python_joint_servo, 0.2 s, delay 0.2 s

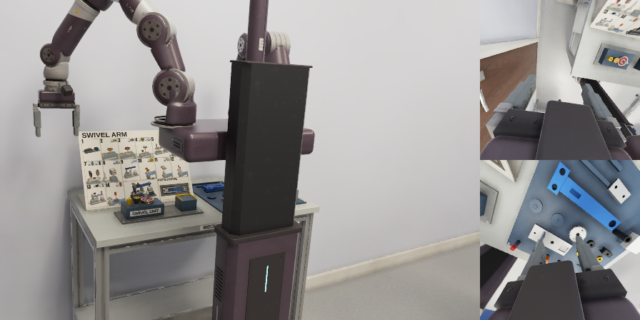R joints 5 26 52 93 3 9 -51, 368 -211 130, -1 1 -100, 69 -72 -1, 60. L joints 54 20 13 113 0 35 -54, 268 474 312, 0 0 -100, 0 -100 0, 94. Torso joints 855. Base. Camera -1060 650 551, 83 -52 -23, -51 -86 7
right.servo_j([0.080, 0.451, 0.902, 1.629, 0.047, 0.166, -0.892])
right.gripper.move(0.060)
left.servo_j([0.939, 0.342, 0.218, 1.967, -0.007, 0.610, -0.934])
left.gripper.move(0.094)
torso.move(0.855)
base.move(0.000, 0.000, 0.000)

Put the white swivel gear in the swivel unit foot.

right.servo_j([0.246, 0.713, 0.900, 1.419, 0.025, 0.111, -0.932])
left.servo_j([0.940, 0.341, 0.219, 1.968, -0.008, 0.609, -0.934])
